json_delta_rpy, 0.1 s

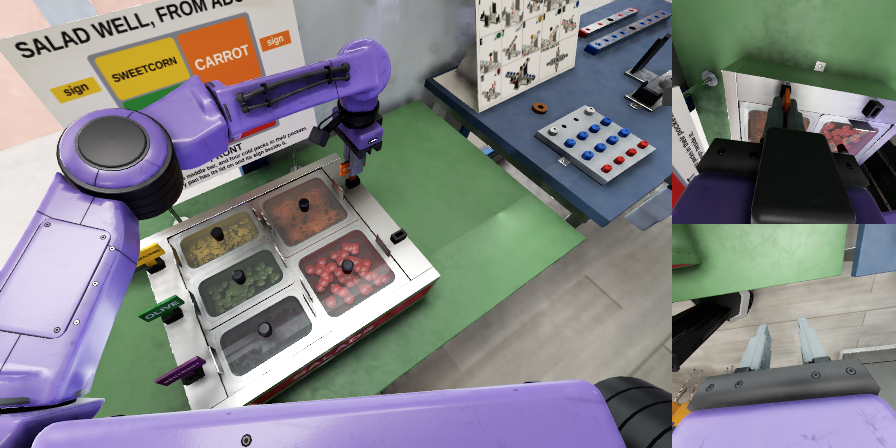R 338 -471 1063, 0 0 -100, 50 -87 0, 40. L 556 -73 949, 0 0 -100, -89 -46 0, 8. Base. Head -4 58. Camera 119 -5 1429, 53 -4 -85, -7 -100 0

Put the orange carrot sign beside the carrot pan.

{"left": {"position": {"x": 0.0, "y": -0.1, "z": -2.1}, "grip": 0.00}}
